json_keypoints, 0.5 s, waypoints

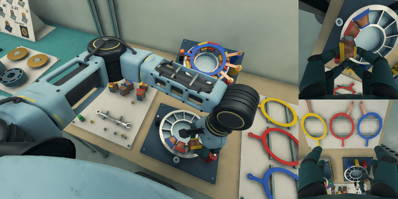R 414 -341 1131, 0 0 -100, -100 0 0, 112, tips 19 -66 131, 19 66 131, -19 66 131, -19 -66 131. L 302 -79 994, -2 -1 -100, 87 50 -2, 26, tips 19 21 130, 19 -21 131, -19 -5 130, -19 5 130. Base. Camera 119 24 1443, 51 21 -83, 38 -93 0
{"right": {"points": [413.9, -340.9, 1250.8, 479.5, -341.1, 1130.6, 347.8, -340.5, 1131.0], "thumb": [18.6, -65.9, 131.1], "index": [18.6, 65.8, 131.2], "middle": [-18.6, 65.7, 131.2], "ring": [-18.6, -65.7, 131.2]}, "left": {"points": [303.9, -77.6, 1113.6, 321.9, -67.4, 993.2, 282.1, -90.3, 994.1], "thumb": [18.6, 20.9, 130.0], "index": [18.6, -21.4, 130.5], "middle": [-18.6, -4.7, 130.4], "ring": [-18.6, 4.6, 130.3]}, "base": [0.0, 0.0, 0.000]}

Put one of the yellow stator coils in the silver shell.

{"right": {"points": [413.8, -341.1, 1250.8, 479.3, -341.2, 1130.6, 347.6, -340.7, 1130.9], "index": [18.6, 65.7, 131.2]}, "left": {"points": [304.2, -77.4, 1087.7, 315.8, -71.0, 967.5, 288.9, -86.5, 968.1], "thumb": [18.6, -2.3, 120.0], "index": [18.6, 16.5, 107.7], "middle": [-18.6, 30.1, 103.5], "ring": [-18.6, -30.2, 103.4]}, "base": [-0.1, 0.0, 0.000]}
